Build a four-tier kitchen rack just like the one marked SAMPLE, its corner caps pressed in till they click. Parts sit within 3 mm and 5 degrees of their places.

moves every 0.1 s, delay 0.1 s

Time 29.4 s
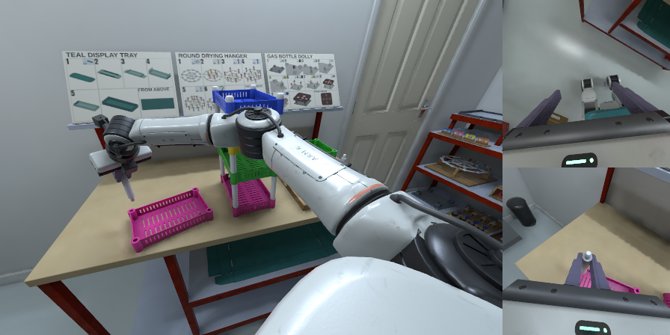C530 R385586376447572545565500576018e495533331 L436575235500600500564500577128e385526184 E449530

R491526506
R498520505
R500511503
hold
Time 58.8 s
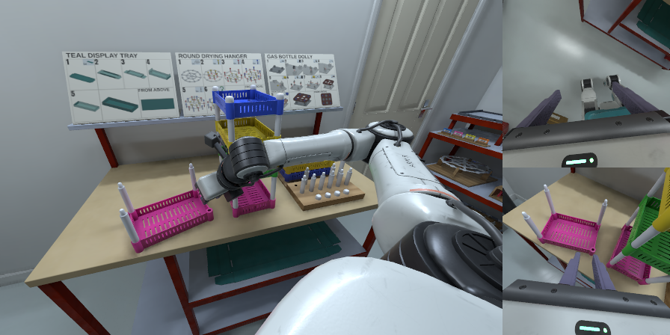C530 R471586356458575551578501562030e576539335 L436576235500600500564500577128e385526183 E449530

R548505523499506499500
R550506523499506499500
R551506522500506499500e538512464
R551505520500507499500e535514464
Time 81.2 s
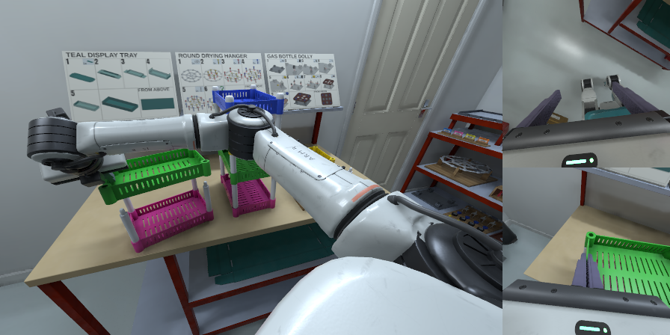C530 R394571360459564565584500554003e495530331 L436575235500600500564500577128e385526184 E449530

R494523511
R499519505
R501511502
R501503501
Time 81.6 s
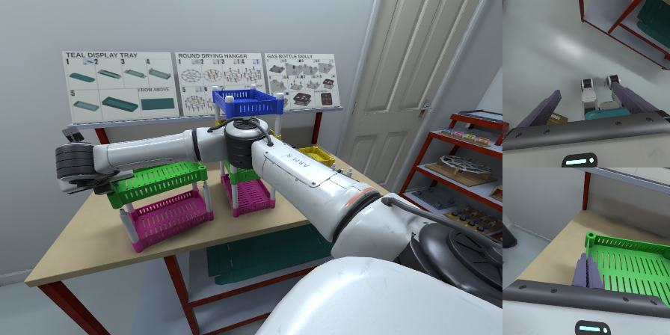C530 R391580364456562566583500555003e495534331 L436575235500600500564500577128e385526183 E449530

R501500500501500499500
hold
hold
R501501500
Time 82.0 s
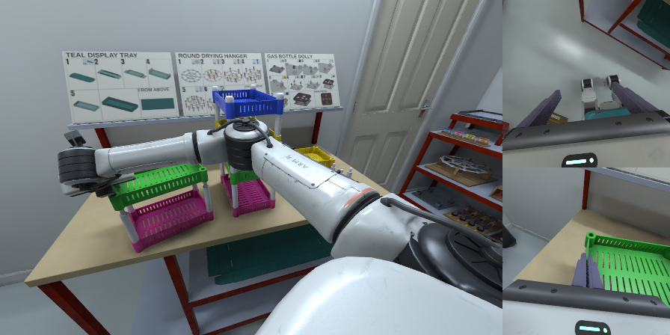C530 R391581364457561566583500555003e495534331 L436575235500600500564500577128e385526183 E449530

R502503500501500500500
R502505500
R501506499
R500508499
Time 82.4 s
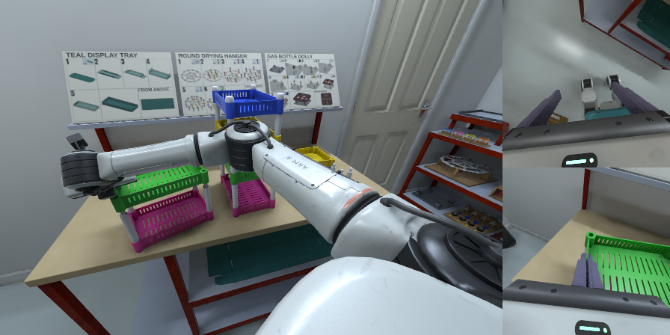C530 R392583364456561566583500555003e495535332 L436575235500600500564500577128e385526183 E449530

R500508500
R500507501
R500506500
R500504500
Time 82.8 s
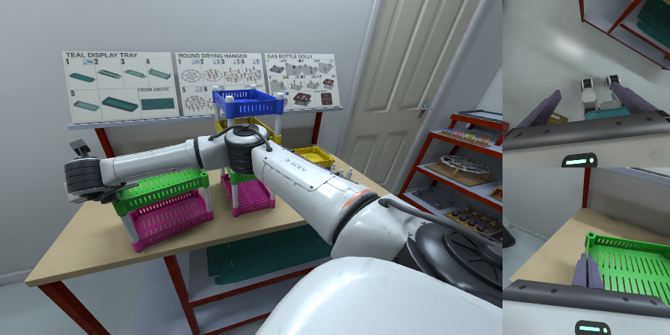C530 R392586364456561566583500555003e495537332 L436575235500600500564500577128e385526183 E449530

R500503500500500500527
hold
R501502500
hold
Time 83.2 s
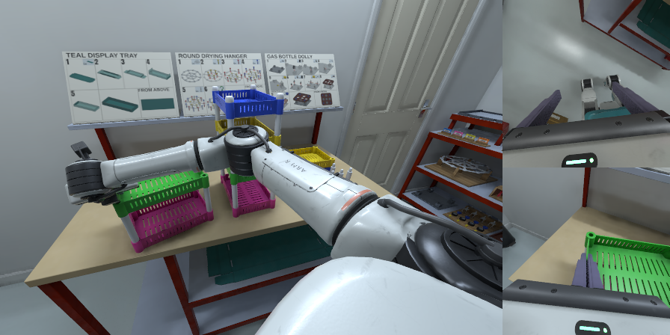C530 R392587364456561566583500555003e495537332 L436575235500600500564500577128e385526184 E449530

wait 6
R500499500
hold
hold
hold
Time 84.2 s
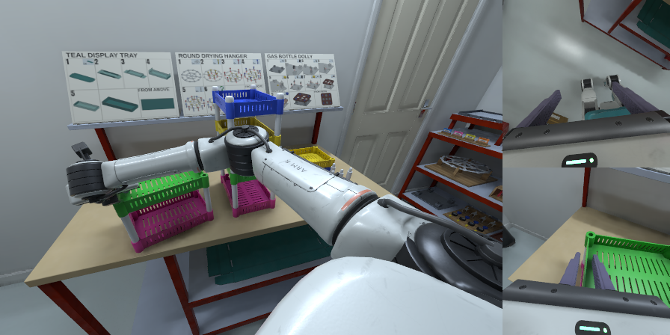C530 R392587364456561566583500555030e495537332 L436575235500600500564500577128e385526184 E449530

R503490495
R507480490
R509474487
R511471487
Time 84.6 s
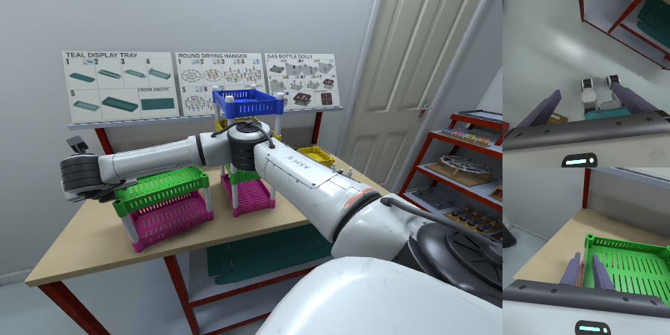C530 R394580360456561566583500555030e497533333 L436575235500600500564500577128e385526184 E449530

R519471487499500499500
R530473489
R540478493498500498500e531484513
R548486496497500498500e539488515
